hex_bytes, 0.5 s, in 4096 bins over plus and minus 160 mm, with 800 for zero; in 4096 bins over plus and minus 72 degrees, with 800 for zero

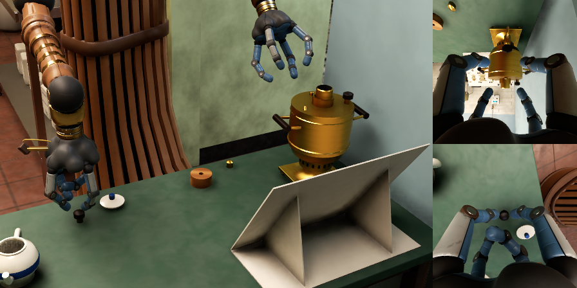R -321 842 1230, 0 100 0, 66 0 75, 0, tips 0 -30 178, 30 0 179, 0 -27 123, -31 1 178. L 219 640 1618, 30 68 -67, 45 53 72, 95, tips 0 57 179, 57 0 178, 0 -57 179, -57 0 179. Base. Camera 908, 1 48 88, 100 -3 0

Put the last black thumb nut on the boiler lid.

7F180F9A87FD8037FFFFD8008008008008008008008037C080080080080080080080080080083D800800800800800800800800800800800800800800800
